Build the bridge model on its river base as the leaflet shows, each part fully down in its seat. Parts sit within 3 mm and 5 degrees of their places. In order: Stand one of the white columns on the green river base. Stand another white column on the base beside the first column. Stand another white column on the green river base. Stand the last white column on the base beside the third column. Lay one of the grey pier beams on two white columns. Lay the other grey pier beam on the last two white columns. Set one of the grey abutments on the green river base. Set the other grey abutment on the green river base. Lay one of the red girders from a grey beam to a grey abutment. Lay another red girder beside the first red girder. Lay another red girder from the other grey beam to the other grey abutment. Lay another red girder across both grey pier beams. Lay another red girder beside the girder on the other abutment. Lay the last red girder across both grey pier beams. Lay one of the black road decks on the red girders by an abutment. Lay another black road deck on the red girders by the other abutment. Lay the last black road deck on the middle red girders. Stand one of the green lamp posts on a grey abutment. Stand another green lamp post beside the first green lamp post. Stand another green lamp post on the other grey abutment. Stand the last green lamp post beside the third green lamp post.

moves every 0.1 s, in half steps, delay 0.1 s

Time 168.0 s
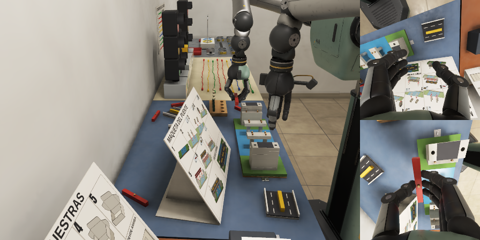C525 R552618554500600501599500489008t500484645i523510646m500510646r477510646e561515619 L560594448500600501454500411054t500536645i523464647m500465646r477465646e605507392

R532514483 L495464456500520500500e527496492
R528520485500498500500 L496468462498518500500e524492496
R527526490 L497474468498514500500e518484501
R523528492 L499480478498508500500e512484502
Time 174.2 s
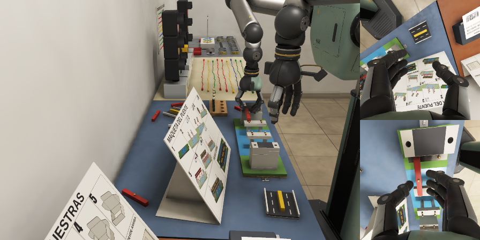C525 R563628549501600501600499492027t500477645i523521647m500521647r477521647e557521612 L558583434500600500438500422054t500536645i523464647m500465646r477465646e615504389

R503470542498484500500
R505480556498480500500 L503498504
R508492566500480500500
R511502569500480500500
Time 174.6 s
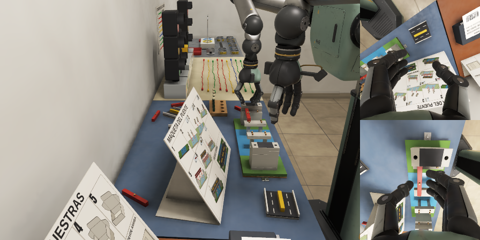C525 R563622557500600500600500503027t500477645i523521647m500521647r477521647e562517623 L558583434500600500438500422054t500536645i523464647m500465646r477465646e615504389

R511506569500480500500e540502561
R511506567500480500500e544502558
R513504567500480500500
R513504569502482500500
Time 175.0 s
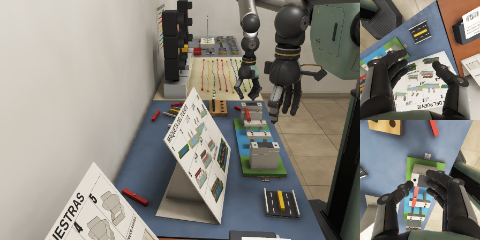C525 R565623572500600500598500518027t500477645i523521647m500521647r477521647e571518637 L558583434500600500438500422054t500536645i523464647m500465646r477465646e615503389

R511504571502482500500
R509506569500480500500
R509504567500480502500
R510508565500480502500
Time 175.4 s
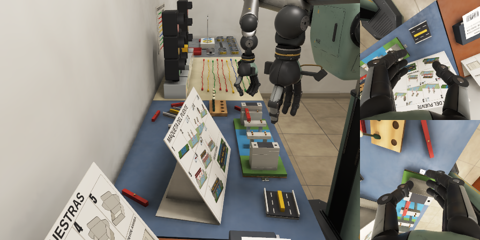C525 R567624587501600500594499533027t500477645i523521647m500521647r477521647e585522651 L558583434500600500438500422054t500536645i523464647m500465646r477465646e615504389

R511516559500482500500
R508528549502484500500
R506544538502488500500
R502556528500490500500e516540512
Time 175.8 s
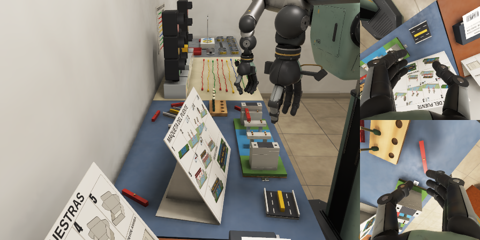C525 R568628600500600500589500546027t500477645i523521647m500521647r477521647e598527660 L558583434500600500438500422054t500536645i523464647m500465646r477465646e615504389

R502560526500490500500e514546510
R502562524500492502500e511542508
R503562520500494502500e509536505
R504560514500496502500e500530500
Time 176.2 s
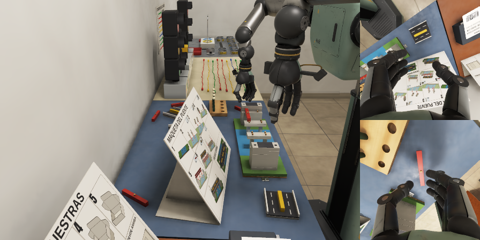C525 R568642606501600500585499552027t500477645i523521647m500521647r477521647e601536663 L558583434500600500438500422054t500536645i523464647m500465646r477465646e615503389

R501552506e491524493
R500540502500498500500e491522495
R500526500e495520497
R502516500
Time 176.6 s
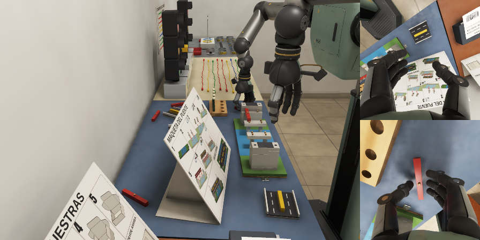C525 R568653608501600500584499554027t500477645i523521647m500521647r477521647e600542662 L558583434500600500438500422054t500536645i523464647m500465646r477465646e615503389

hold
hold
hold
hold
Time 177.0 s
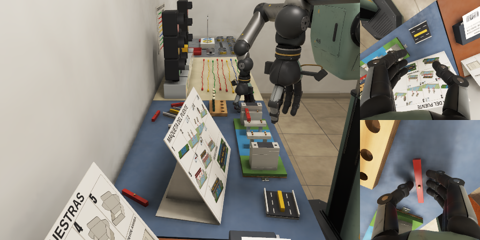C525 R568655608500600500584500554027t500477645i523521646m500521646r477521646e600544662 L558583434500600500438500422054t500536645i523464647m500465646r477465646e615503389

hold
Rt500501500i500499500m500499500r500499500
Rt500504500i500495500m500495500r500495500
hold
Rt500505500
Rt500505500i500495500m500495500r500495500
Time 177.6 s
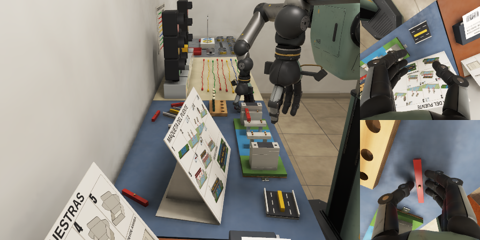C525 R568655608500600500584500554022t500479645i523518646m500518646r477518646e600544662 L558583434500600500438500422054t500536645i523464647m500465646r477465646e615503389

Rt500505500i500495500m500495500r500495500
Rt500505500
Rt500505500i500495500m500495500r500495500
Rt500505500i500495500m500495500r500495500
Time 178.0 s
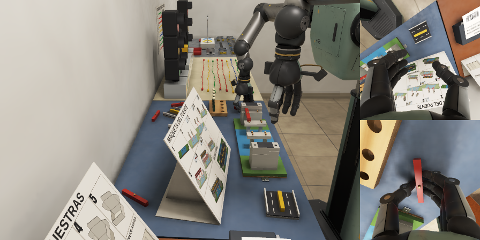C525 R568655608500600500584500554014t500482645i523513646m500513646r477513646e600544662 L558583434500600500438500422054t500536645i523464647m500465646r477465646e615503389

Rt500503500i500495500m500495500r500495500
Rt500502499i500499500m500499500r500499500
Rt500509496i500497498m500497498r500497498
R504500501t500515494i500495497m500495497r500495497
R504494501t500519492i500493497m500492497r500492497
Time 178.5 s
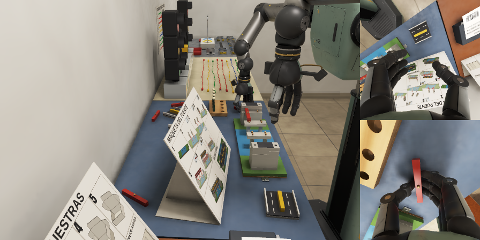C525 R568655608500600500584500554011t500482645i523511647m500511647r477510647e601544662 L558583434500600500438500422054t500536645i523464647m500465646r477465646e615503389

R502488500i500492497m500492497r500492497
R500482500t500516493
R502474500m500491496r500491496
R502466500
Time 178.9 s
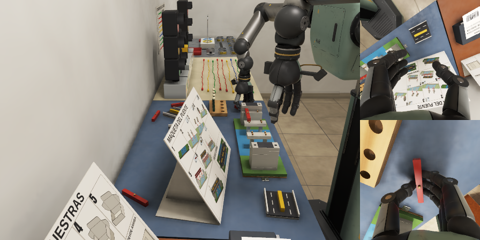C525 R568653608500600500584500554009t500484644i523511646m500511647r477511647e601543662 L558583434500600500438500422054t500536645i523464647m500465646r477465646e615503389

R499466496500504500500
R497464492500508500500
R496454486500510500500
R495442483500512500500
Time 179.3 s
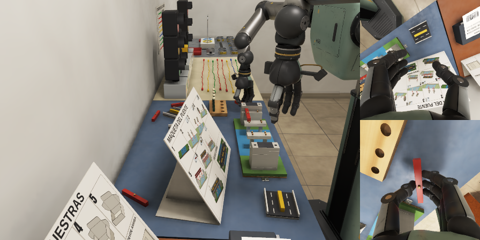C525 R568646607500600500586500552009t500484645i523511646m500511646r477510646e602541663 L558583434500600500438500422054t500536645i523464647m500465646r477465646e615503389

R495438479502514500500
R492440475502516500500
R490452463500518500500
R490464451500520498500e447474474
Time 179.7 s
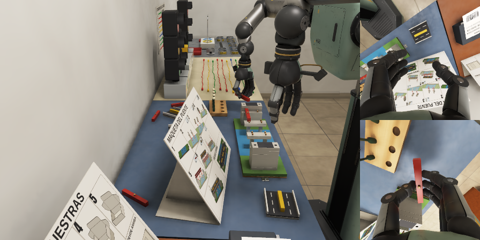C525 R566631602500600501591500541009t500484645i523511646m500511646r477510646e598536661 L558583434500600500438500422054t500536645i523464647m500465646r477465646e615503389

R491470443500522498500e438464465
R490472439500522500500e437460457
R494478438500520500500e438458451
R498480438500520500500e439462449
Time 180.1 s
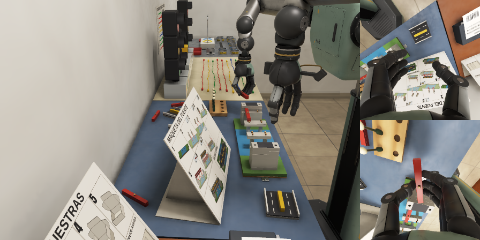C525 R564626591500600500596500527009t500484645i523511646m500511646r477510646e588530655 L558583434500600500438500422054t500536645i523464647m500465646r477465646e615504389

R506488438500518500500e443476448
R516496437498514500500
R518500436498514500500
R518498436500514500500
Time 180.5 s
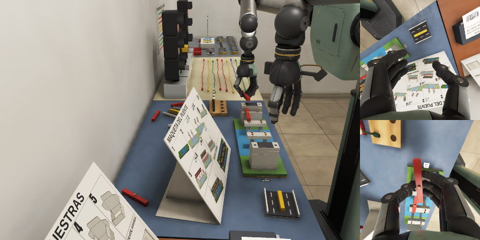C525 R565623577500600500599500514009t500484645i523511646m500511646r477510646e575524643 L558583434500600500438500422054t500536645i523464647m500465646r477465646e615504389

R520498434500514500500
R520498434498514500500
R520500436498514500500e459496432
R519500438500514500500
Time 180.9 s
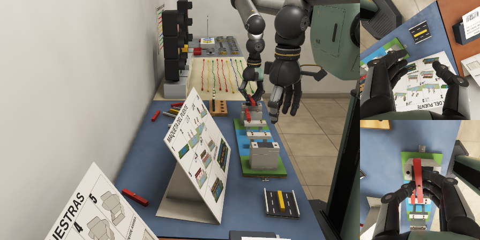C525 R569623562500600500600500503009t500484645i523511646m500511646r477510646e564524629 L558583434500600500438500422054t500536645i523464647m500465646r477465646e615504389

R520506444500512500500
R521516452498510500500
R517526469498508500500i500491496
R512530484498504502500
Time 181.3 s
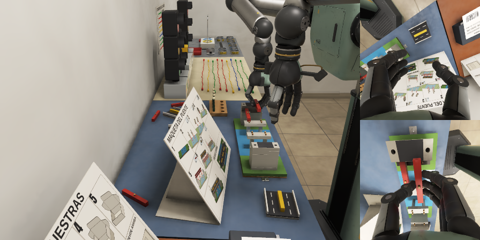C525 R573625550500600500600500494009t500484645i523511646m500511646r477510646e556525614 L558583434500600500438500422054t500536645i523464647m500465646r477465646e615504389

R507528495
R504520501
R501510504
hold
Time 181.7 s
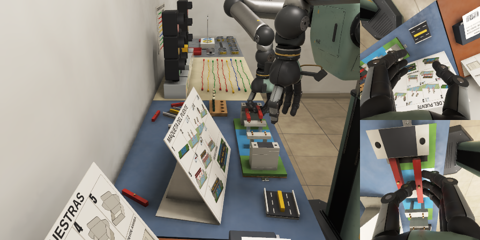C525 R575631547499600500600501492009t500484645i523511646m500511646r477510646e554530610 L558583434500600500438500422054t500536645i523464647m500465646r477465646e615504389

hold
hold
hold
R505500505500500498500
R507502507
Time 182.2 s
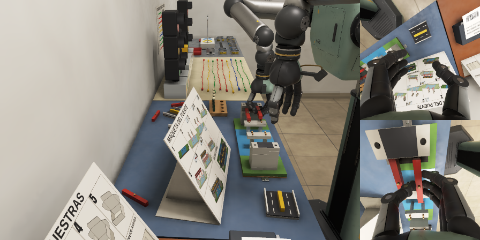C525 R574632547499600500600500492009t500484645i523511646m500511646r477510646e554530610 L558583434500600500438500422054t500536645i523464647m500465646r477465646e615504389

hold
hold
R502502502
R502504502
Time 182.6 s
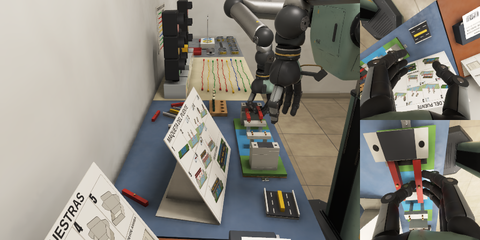C525 R575632548500600500600500492009t500484645i523511646m500511646r477510646e555531611 L558583434500600500438500422054t500536645i523464647m500465646r477465646e615504389

R502504502
R500504502
R500506502
R502506502
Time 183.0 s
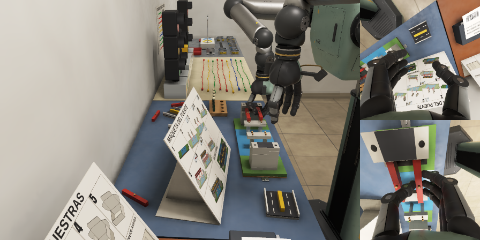C525 R575633548500600500600500492009t500484645i523511646m500511646r477510646e554531611 L558583434500600500438500422054t500536645i523464647m500465646r477465646e615504389

R502504502
R502504502
R502506502
hold
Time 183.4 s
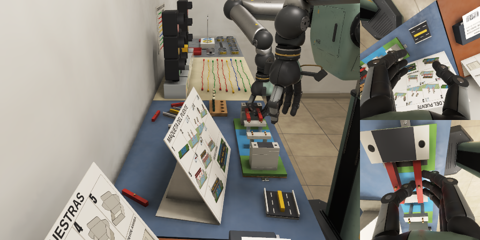C525 R575635548500600500600500492009t500484645i523511646m500510646r477510646e554533611 L558583434500600500438500422054t500536645i523464647m500465646r477465646e615504389

R502502502
hold
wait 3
Rt500508497i500496498m500496498r500496498
Rt500500499i500499500m500499500r500499500
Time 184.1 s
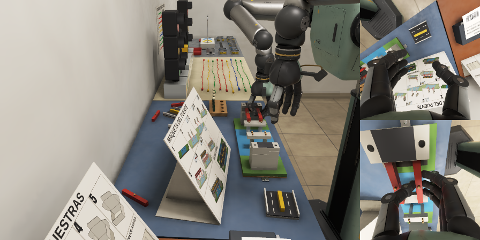C525 R575635548500600500600500492008t500484645i523510646m500510646r477510646e554533611 L558583434500600500438500422054t500536645i523464647m500465646r477465646e615504389

Rt500499500i500501500m500501500r500501500
hold
R502502502t500499500i500501500m500501500r500501500
Ri500501500m500501500r500502500
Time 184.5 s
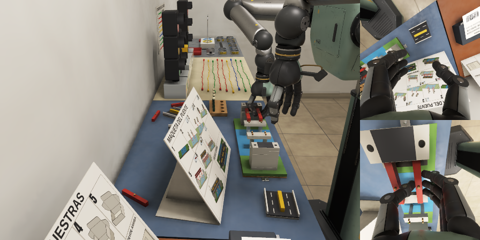C525 R575635548500600500600500492012t500482645i523512646m500512646r477511646e554533611 L558583434500600500438500422054t500536645i523464647m500465646r477465646e615504389

Rt500496500i500506500m500506500r500506500
Rt500495500i500507500m500507500r500507500
hold
Rt500498500
